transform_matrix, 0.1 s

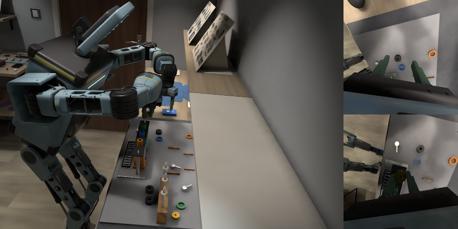R 375 92 185, -15 20 -97, 79 61 0, 28. L 430 273 161, 0 0 -100, 97 -26 0, 60. Base. Camera 692 -1065 831, -15 87 -47, 97 21 8
right matrix: -0.587 0.794 -0.154 0.375 0.768 0.607 0.203 0.092 0.255 0.001 -0.967 0.185; gripper: 0.028
left matrix: 0.259 0.966 -0.001 0.430 0.966 -0.259 -0.004 0.273 -0.004 0.000 -1.000 0.161; gripper: 0.060
base: 0.000 0.000 0.000

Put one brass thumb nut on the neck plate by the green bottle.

right matrix: -0.630 0.756 -0.180 0.364 0.727 0.655 0.206 0.094 0.274 -0.001 -0.962 0.181; gripper: 0.000
left matrix: 0.259 0.966 -0.002 0.430 0.966 -0.259 -0.004 0.273 -0.004 -0.001 -1.000 0.161
